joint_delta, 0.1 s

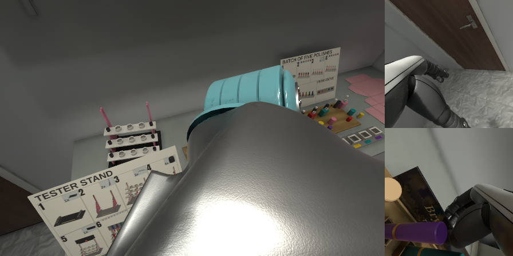R joints -27 13 63 81 17 -38 -15, 23 -705 79, -31 -26 -91, 65 -76 0, 20, tips 15 29 124, 21 64 125, 4 65 125. L joints 75 43 -36 119 61 -115 51, 443 235 552, 0 0 -100, -100 0 0, 96, tips 15 12 123, 21 -106 124, 4 -106 125. Torso joints 496. Base. Head -71 50. Camera 47 -73 749, 21 -61 -76, -95 -32 0

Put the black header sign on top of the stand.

R500500500501500500500490t500505500i500495500m500495500 B500500500
